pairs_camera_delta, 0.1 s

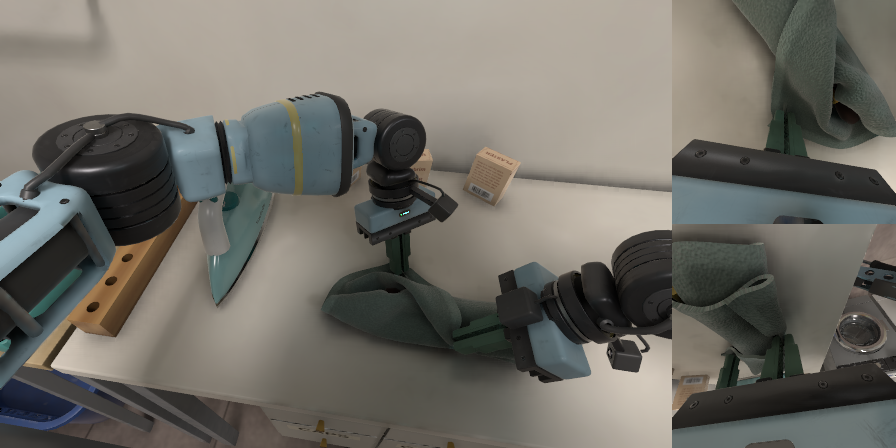R 166 150 417, -56 48 68, -15 74 -65, 5. L 103 66 530, 16 85 50, -90 34 -29, 3. Base. Head 9 49. Camera 1279, 0 -66 -75

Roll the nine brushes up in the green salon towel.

R: position x=+0 y=+0 z=+0 grip=+2 | L: position x=-1 y=+2 z=+1 rotation rx=-0.1 ry=-0.2 rz=+0.1 grip=-3 | base forward=+0 left=+0 turn_left=+0.0 | head pan=+0.2 tilt=+0.0
